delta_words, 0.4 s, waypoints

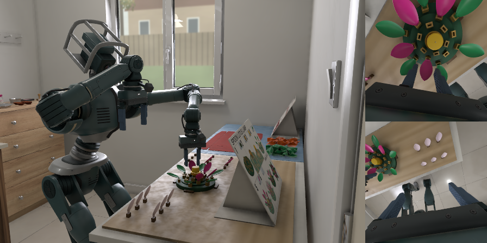R -173 201 1111, 0 100 0, -48 0 -88, 110. L 41 415 1337, 0 100 1, -98 0 -19, 41. Base. Camera 496, 0 17 99, 100 0 0

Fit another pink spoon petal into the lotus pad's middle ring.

L right 17 up 29 away 29 tipnear 1 cw 23 open 5 B500500500
